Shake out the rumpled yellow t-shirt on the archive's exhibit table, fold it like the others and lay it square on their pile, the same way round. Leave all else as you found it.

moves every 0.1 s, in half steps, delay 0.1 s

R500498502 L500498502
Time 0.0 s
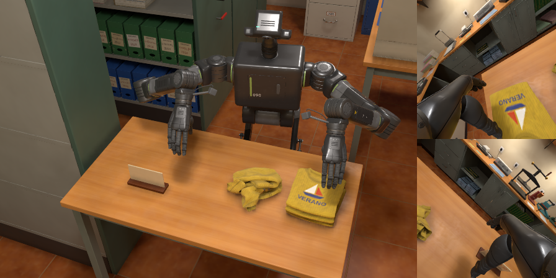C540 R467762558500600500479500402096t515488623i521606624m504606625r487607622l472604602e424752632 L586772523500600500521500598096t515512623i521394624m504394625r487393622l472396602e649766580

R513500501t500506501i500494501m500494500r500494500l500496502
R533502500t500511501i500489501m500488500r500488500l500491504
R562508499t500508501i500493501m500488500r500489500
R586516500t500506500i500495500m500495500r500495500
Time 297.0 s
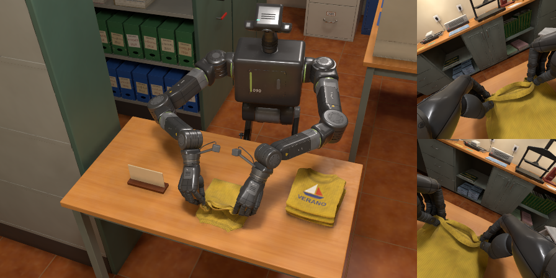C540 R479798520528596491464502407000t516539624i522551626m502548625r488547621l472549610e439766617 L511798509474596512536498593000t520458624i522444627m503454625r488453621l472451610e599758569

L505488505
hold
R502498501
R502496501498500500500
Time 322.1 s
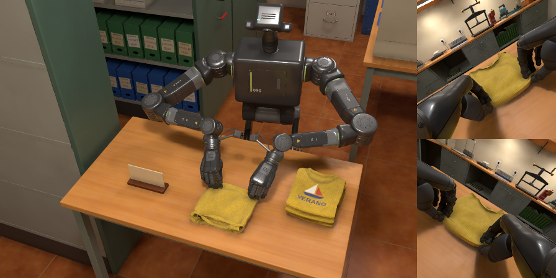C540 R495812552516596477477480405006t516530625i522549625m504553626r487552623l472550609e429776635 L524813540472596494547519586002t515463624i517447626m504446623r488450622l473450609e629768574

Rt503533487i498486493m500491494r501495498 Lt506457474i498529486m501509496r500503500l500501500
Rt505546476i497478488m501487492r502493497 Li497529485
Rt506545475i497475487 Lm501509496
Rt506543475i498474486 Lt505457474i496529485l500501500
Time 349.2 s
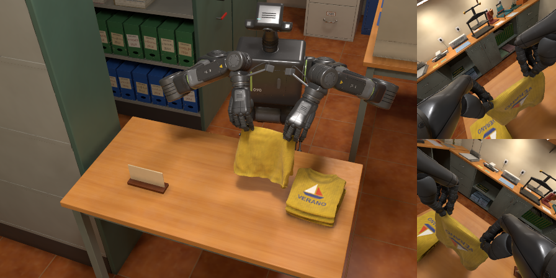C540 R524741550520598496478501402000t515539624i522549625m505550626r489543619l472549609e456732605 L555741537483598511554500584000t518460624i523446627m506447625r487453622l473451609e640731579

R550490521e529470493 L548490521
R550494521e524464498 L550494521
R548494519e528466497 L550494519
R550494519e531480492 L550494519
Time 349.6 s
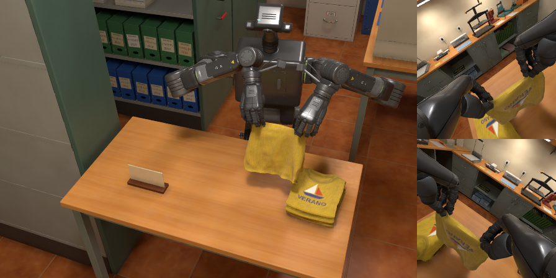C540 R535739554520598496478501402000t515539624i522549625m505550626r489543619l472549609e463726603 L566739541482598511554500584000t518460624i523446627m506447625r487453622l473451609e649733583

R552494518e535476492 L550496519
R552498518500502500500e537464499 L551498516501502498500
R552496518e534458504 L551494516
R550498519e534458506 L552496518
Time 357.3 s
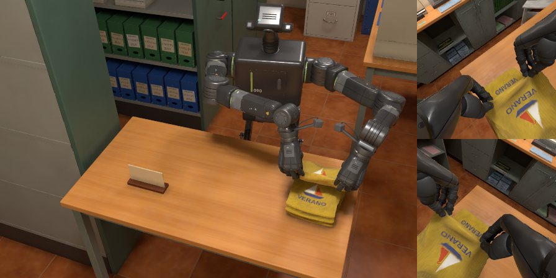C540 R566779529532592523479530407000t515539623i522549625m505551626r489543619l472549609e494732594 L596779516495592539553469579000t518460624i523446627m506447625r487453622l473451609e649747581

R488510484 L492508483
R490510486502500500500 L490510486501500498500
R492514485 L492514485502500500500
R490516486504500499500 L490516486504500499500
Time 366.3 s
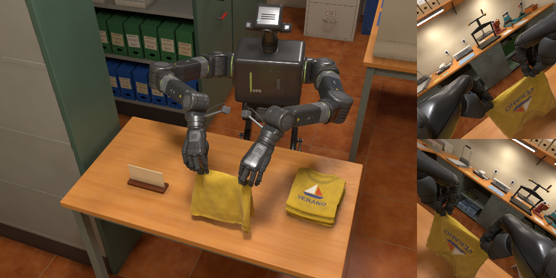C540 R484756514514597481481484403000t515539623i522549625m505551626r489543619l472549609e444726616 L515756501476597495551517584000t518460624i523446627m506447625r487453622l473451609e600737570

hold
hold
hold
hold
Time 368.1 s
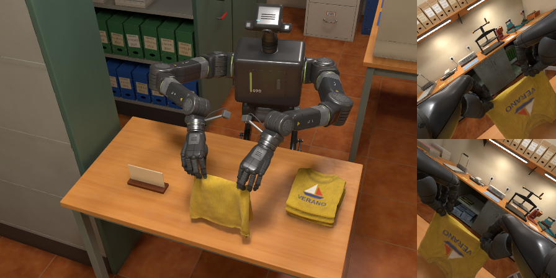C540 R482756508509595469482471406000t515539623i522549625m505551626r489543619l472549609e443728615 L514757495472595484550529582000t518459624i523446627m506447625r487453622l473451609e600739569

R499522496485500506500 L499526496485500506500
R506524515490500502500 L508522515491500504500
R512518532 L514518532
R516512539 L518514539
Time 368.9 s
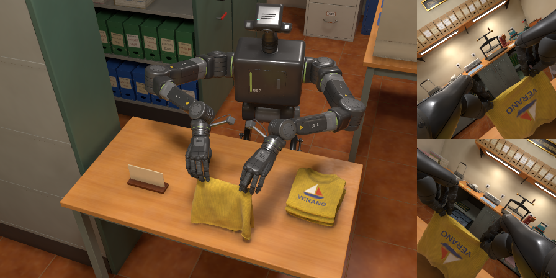C540 R485764513505591459483460410000t515539623i522549625m505551626r489543619l472549609e438732619 L516764501467591473549540578000t518459624i523445627m506447625r487453622l473451609e613745569

R515510537 L515510537
R515512537 L515512536
R514514534 L514514534
R514516532 L514516532
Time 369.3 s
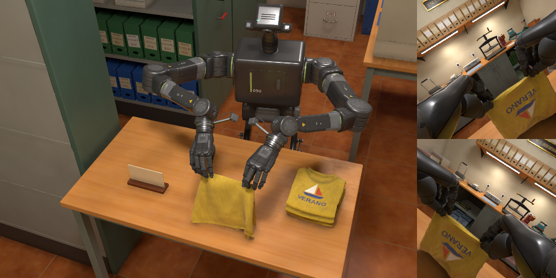C540 R488766520505591459483460410000t515539623i522549625m505551626r489543619l472549609e435733622 L519766508467591474549540578000t518459624i523445627m506447625r487453622l473451609e619747569

R513518528 L513518528e522506505
R510516524 L510516522
R506512517 L508510517
hold
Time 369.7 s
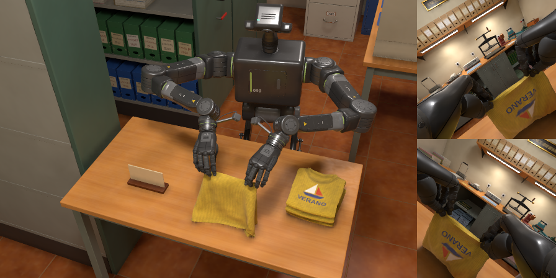C540 R490770525505591459483460410000t515540623i522548625m505551626r489543619l472549609e434734623 L521770513467591474549540578000t518459624i523445627m506447625r487453622l473451609e623749570

hold
L500498502
hold
R501496504i496475486
hold
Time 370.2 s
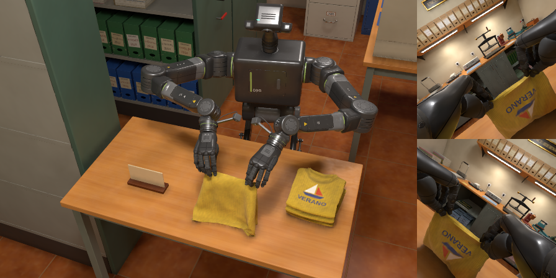C540 R490771526505591459483460410000t515540623i522548625m505551626r489543619l472549609e434735623 L521771514467591474549540578000t518459624i523445627m506447625r487453622l473451609e624749570

hold
Ri496475486
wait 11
R503502505 L503502505
R504508509 L505508511
R506518517 L508518517
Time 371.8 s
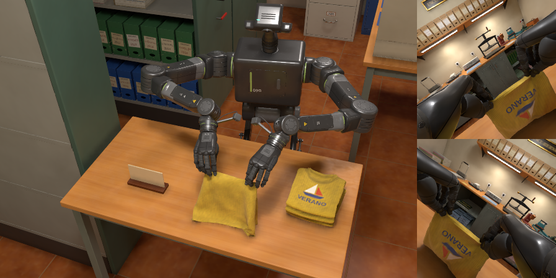C540 R490771527505591459483460410000t515539623i522548625m505551626r489543619l472549609e433735623 L521771514467591474549540578000t518459624i523445627m506447625r487453622l473451609e624749570

R507524521 L511524520
R510530524e495510503 L512530524
R510532526 L512530526
R511530528 L510530526
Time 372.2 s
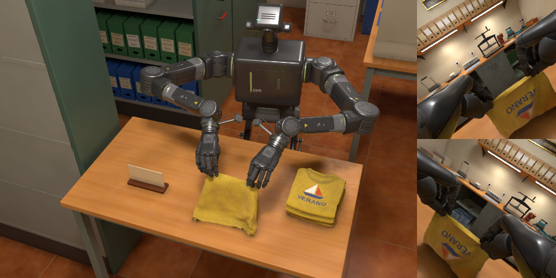C540 R492777531505591459483460410000t515539623i522548625m505551626r489543619l472549609e432737624 L523776518467591474549540578000t518459624i523445627m506447625r487453622l473451609e627753571

R511530528 L511530528
R510530526 L510530526
R510532526 L510532526
R512532526502500500500 L512532526502500500500
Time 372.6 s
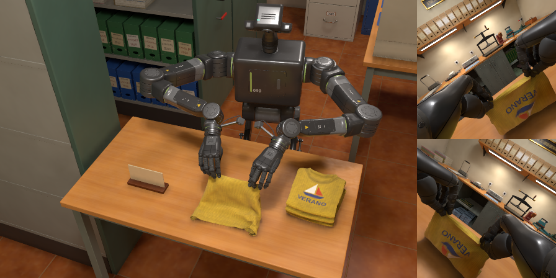C540 R494783536505591459483460410000t515540623i522548625m505551626r489543619l472549609e431741625 L525783523467591474549540578000t518459624i523445627m506447625r487453622l473451609e630758573

R510532526 L512532526e516512506
R510530526504500499500 L512530526502500500500
R510530526e498508500 L510530526502500500500
R510530526 L510532526503500497500
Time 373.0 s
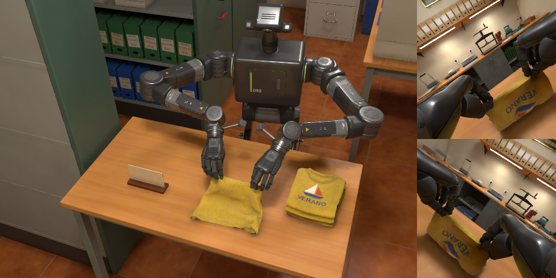C540 R496789540506591460483461409000t515540623i522548625m505551626r489543619l472549609e431744625 L527789527468591475549539578000t518459624i523445627m506447625r487453622l473451609e633759574

R510530526502500500500 L510532526
R511532528504500499500 L513530528
R510530526 L513530528502500500500
R513530528502500500500 L512530526504500499500
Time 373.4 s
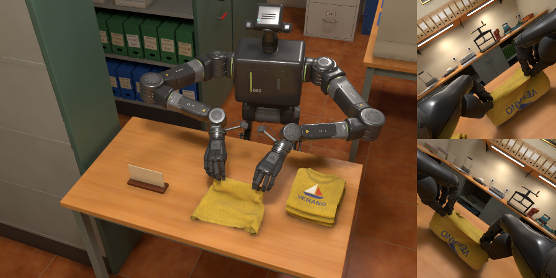C540 R498795545506592462483463409000t515540623i522548625m505551626r489543619l472549609e431746625 L529795532469592476549537579000t518459624i523445627m506447625r487453622l473451609e635763575

R512530526504500499500 L510530526
R513530528 L511528528504500499500
R510530526504500499500e501512498 L511530528
R511530528e501512498 L512530526504500499500
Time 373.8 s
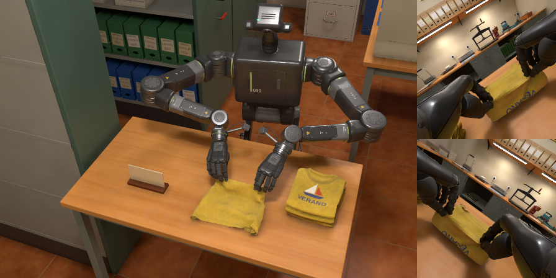C540 R500802550507593464482465408000t515540623i522548625m505551626r489543619l472549609e431750624 L531802538469593478549535580000t518459624i523445627m506447625r487453622l473451609e638768577

R510530526504500499500 L512530526
R510530526504500499500 L512528524503500497500
R510528522506500499500 L508528525505500497500
R507522519505500497500 L507522519505500497500e502502501
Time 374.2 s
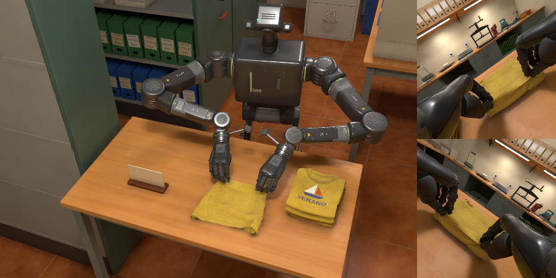C540 R502807555507594465482467407000t515540623i522548625m505551626r489543619l472549609e431753624 L533807542470593480550533580000t518459624i523445627m506447625r487453622l473451609e639770578

R505516513 L505516513
R502508508502500500500 L504506507502500500500
hold
hold
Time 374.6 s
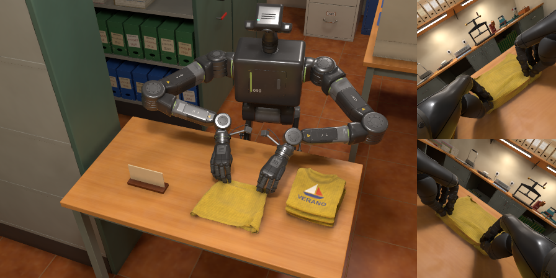C540 R503811557509594468482469407000t515540623i522548625m505551626r489543619l472549609e431755624 L534811545471594483550530581000t518459624i523445627m506447625r487453622l473451609e640771579

R500500502
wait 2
R501498504t506537479i497479489m500487493r499502500l500502501 L502498501t503461477i495528486m499509494r500498500l499498500
R501496506t503518492i499495497m499499497r498512502l499509501 L503496503t500481491i498509496m498499498r500492500l498490501
R501494506t501494500i500514500m500513500r498522503l500518501 L503494505t498507499i498493499m498488500r499482500l499484501
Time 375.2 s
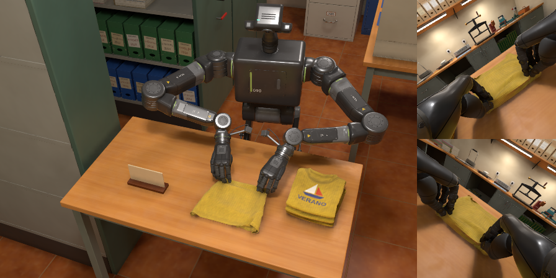C540 R503811558509594468482470406000t514540623i521549625m502551626r489544619l472550610e431755624 L534811545471594483550530581000t518459624i523445627m506447625r488452622l472450609e640771579

R501494506t501484501i500518501m502516499r499519502l501519499 L502492508t497516500i498490498m498485501r500480500l500483500
R501492506t501481501i499519499m502516499r501510500 L502490508t497519501i498486498m499486501
R504488507t500487501i499512499m501509499r501508500l501506499 L502488508t498515501m499492501l501493499
R504484507t500496500i500504499m500503500r500506500 L503486505t500505500i500495500m500498500l501496500
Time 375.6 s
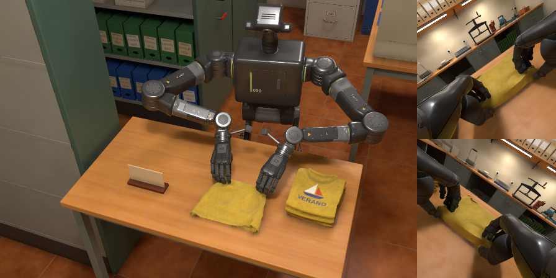C540 R503810558509594468482470406027t515526624i521568625m504568625r488564621l473570609e431754624 L535810546471594483550530581028t515474624i521433625m504431625r487432622l472432609e641770579

R503480505i500500501 L501482506t500499500m500501500l501497500
R501474504e500480500 L501472504i501502500
R500466502 L499464502
R499458496i500499500 L499458496i500501500
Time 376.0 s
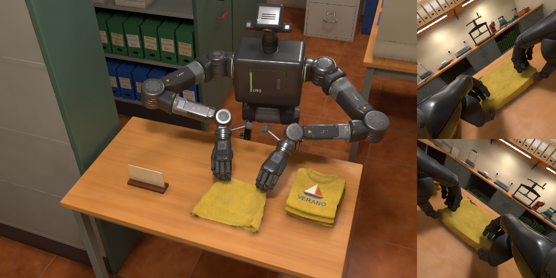C540 R504805559509594468482470406030t515524624i521570626m504569625r487569622l473571609e431751624 L535805546471594483550530581030t515475624i521431625m504431625r487431622l473429609e641768579

R498456492 L496458493
R496470493 L496470493
hold
R500496500
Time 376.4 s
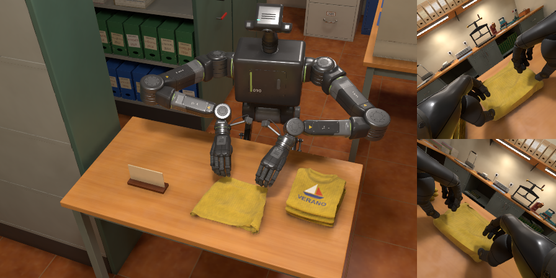C540 R503800558508594468482470406030t515524624i521569626m504569625r487569622l473571609e430748625 L534800545471594483550530581029t515475624i521431625m504431625r487431622l473429609e640765578

hold
hold
R494492491501502498500 L498492490502498500500
R484486477507504494500 L491486473508498498500e485480489
R469478456510506491500 L484476450514494499500e471470482
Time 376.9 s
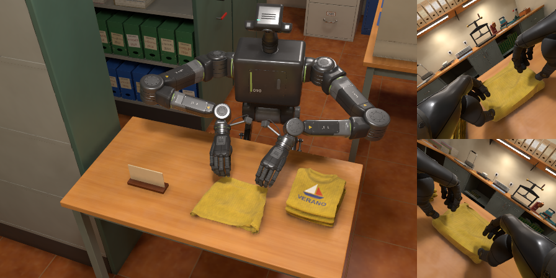C540 R502799556510595470480472406030t515524624i521569626m504569625r487569622l473571609e430747625 L534799543472595485549528582029t515475624i521431625m504431625r487431622l473429609e639764577

R459476442514506488500 L478474435518492498500e460468479
R452476431517508486500 L473476424520492497500e447472476
R449480426517508486500 L472482418522492497500e439476476
R449488424518508489500 L471490414519492495500e431480478
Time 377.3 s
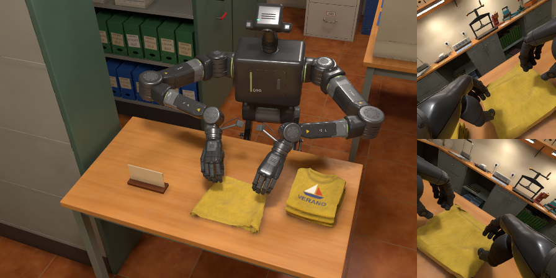C540 R495795545516596478475483405030t515524624i521569626m504569625r487569622l473571609e430744626 L530795531474596495546517587029t515475624i521431625m504431625r487431622l473429609e633759574

R450496422517508494500 L471496414517492494500
R455502424516506496500 L472502418514494490500
R459508432514504499500 L473506424512494491500
R466508446512504499500e527498469 L479508439509496494500
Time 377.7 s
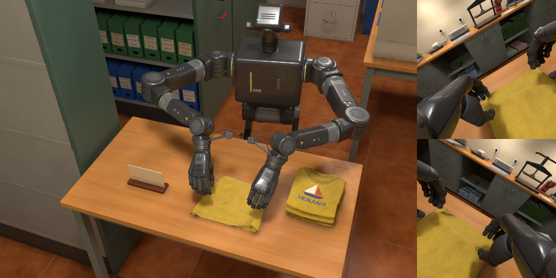C540 R484796529520598490470497405030t515524624i521569626m504569625r487569622l473571609e434743620 L523796513480598507542503591029t515475624i521431625m504431625r487431622l473429609e614755569

R476506461508504500500 L485508456505496497500
R489502480 L495504479501498498500
hold
hold
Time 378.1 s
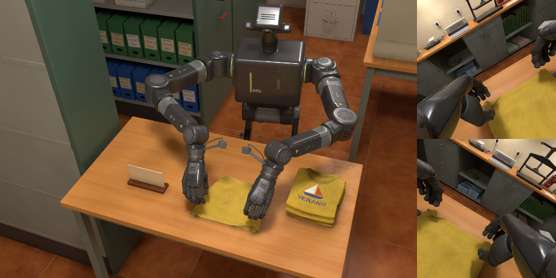C540 R481797523520598494468500405030t515524624i521569626m504569625r487569622l473571609e437743617 L521797507481598509541499591029t515475624i521431625m504431625r487431622l473429609e607755568

hold
R500498502500500500500
hold
hold
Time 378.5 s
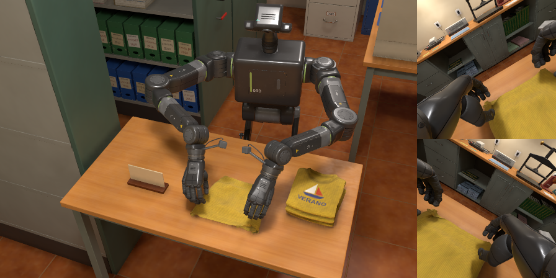C540 R481797523520598494468500405030t515524624i521569626m504569625r487569622l473571609e437743617 L521797507481598509541499591029t515475624i521431625m504431625r487431622l473429609e607755568

R501502496 L497502497
R501506487501498498500 L490506492502502500500
R501516479503496497500 L482514486504504499500
R500522475505494497500 L477522483506506499500
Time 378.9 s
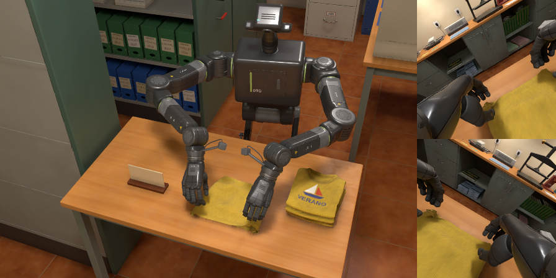C540 R481799521521598495469502405030t515524624i521569626m504569625r487569622l473571609e438744616 L520799505482598510542498591029t515475624i521431625m504431625r487431622l473429609e603756568

R502528475505494497500 L478528485506506501500
R501528477503496497500 L481530488506504501500
R503534485 L486532493
R503532489500498500500 L491532496500502500500
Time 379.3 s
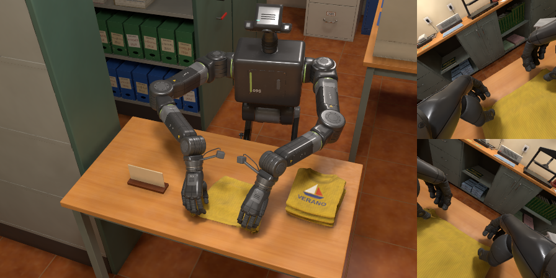C540 R481805516523597499472505404030t515524624i521569626m504569625r487569622l473571609e442748612 L515805503483597515545494589029t515475624i521431625m504431625r487431622l473429609e595759569

R505528495 L496528499
R505520497500500500500 L498520500
R504510499 L500510502
R502504501
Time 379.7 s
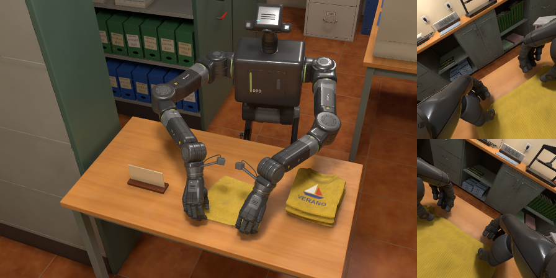C540 R481810515523597499473506404030t515524624i521569626m504569625r487569622l473571609e443751611 L514810502483597515546494589029t515475624i521431625m504431625r487431622l473429609e593761570

R500498502 L502498501
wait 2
R500498502 L503498503
R502500501 L503502503
R502504501 L503504503
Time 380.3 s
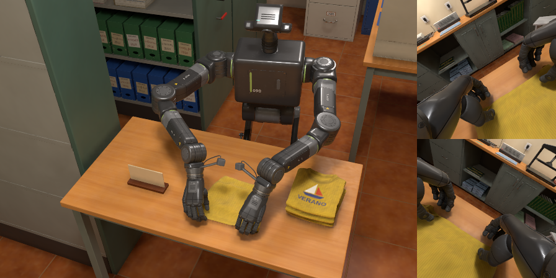C540 R481810515523597499473505404030t515524624i521569626m504569625r487569622l473571609e443751611 L514810502483597515545495589029t515475624i521431625m504431625r487431622l473429609e593762570

R502504501 L500504502
R500504502 L500504502
R500504502 L502504501
R501506504e503498497 L503504503
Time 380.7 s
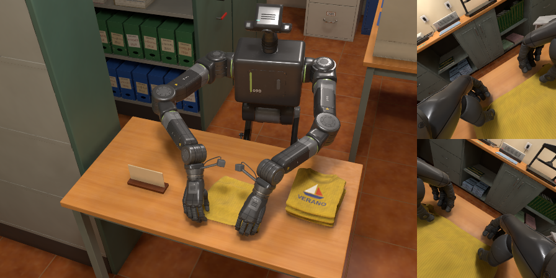C540 R481811515523597499473505404030t515524624i521569626m504569625r487569622l473571609e443752611 L514812502483597515545495589029t515475624i521431625m504431625r487431622l473429609e593762570

R503504503 L503504503
R502504501 L503504503
R502504501 L502506501
R502506501 L502506501
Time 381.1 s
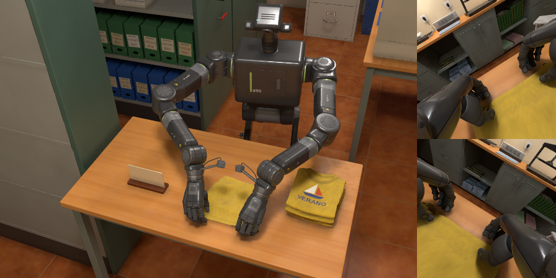C540 R481813515523597499473505404030t515524624i521569626m504569625r487569622l473571609e444751611 L515813502483597515545495589029t515475624i521431625m504431625r487431622l473429609e593763570

R502504501 L500504502
R502504501 L503504503
R503506503 L503506503
R503508503 L503510503
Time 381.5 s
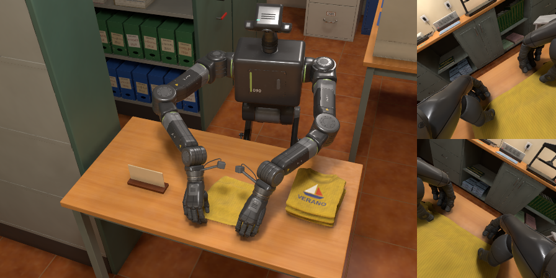C540 R481813515523597499473505404030t515524624i521569626m504569625r487569621l473571609e444752611 L514813502483597514545495589029t515475624i521431625m504431625r488431622l473429609e593763570

R502498501 L502498501
Rm500500501 Lr500499500
hold
Rr500501501
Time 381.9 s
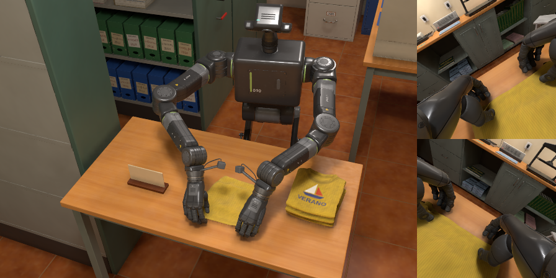C540 R481813515523597499473505404030t515524624i521569626m504569625r487569622l473571609e444752611 L514813502483597515545495589029t515475624i521431625m504431625r488431621l473429609e592763570

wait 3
R503502503 L501500504
L501502504
Rr500501500
R503504503 L501504504
hold
hold
Lm500499501
hold
Rr501501500
Lr500500501
Rt500501501i500497500m500498500r500498500l500498500 Lt500498500i500502500m500501500r500502501l500502500
R503504505t500504501i500494500m500495500r499495500l500495500 L503504505t500495500i500504500m500504500r500505500l500505500
